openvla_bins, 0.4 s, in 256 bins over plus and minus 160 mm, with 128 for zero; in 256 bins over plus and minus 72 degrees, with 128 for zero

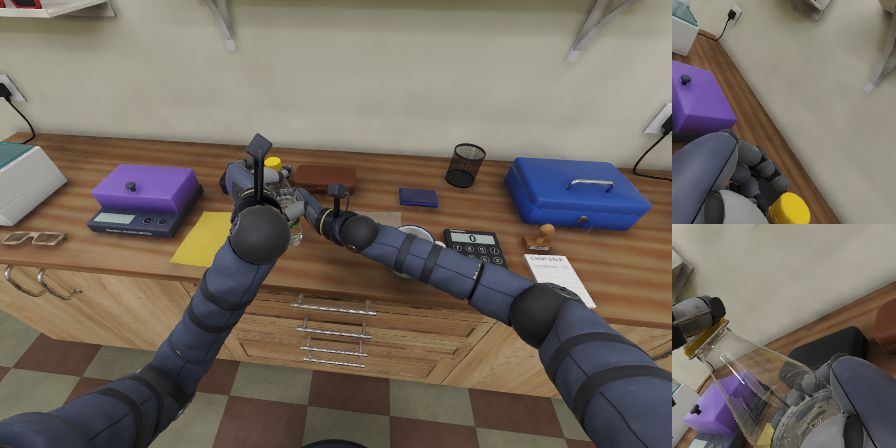R -155 -34 624, -98 16 8, -7 -72 69, 16, tips 15 22 123, 20 58 122, 4 48 124, -12 54 119, -27 71 109. L -121 -110 542, 35 -42 84, 93 27 -26, 28, tips 15 -17 125, 15 -77 126, 6 -44 74, -10 -40 66, -21 -39 60. Camera 1367, 0 -69 -72

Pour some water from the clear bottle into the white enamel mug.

128 128 128 128 128 128 4 128 128 128 128 128 128 128 128 128 128 128 128 128 128 128 127 128 129 128 167 170 75 128 128 128 128 128 128 128 128 128 128 128 128 128 128 128
